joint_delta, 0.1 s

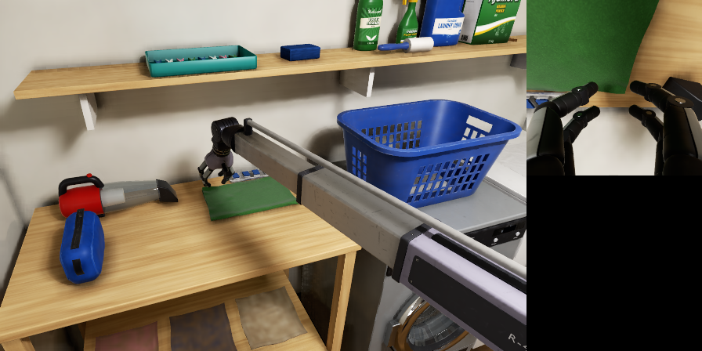R joints -15 253 270 0 -65 -82, 1117 294 88, 40 11 -91, -15 99 6, 40, tips 18 -28 147, 18 28 146, -18 28 147, -18 -28 146. Torso joints 831. Camera 4 501 734, 82 -29 -49, -33 -94 0

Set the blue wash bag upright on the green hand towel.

R500500500500500500499t500500500i500499500m500500500r500500500
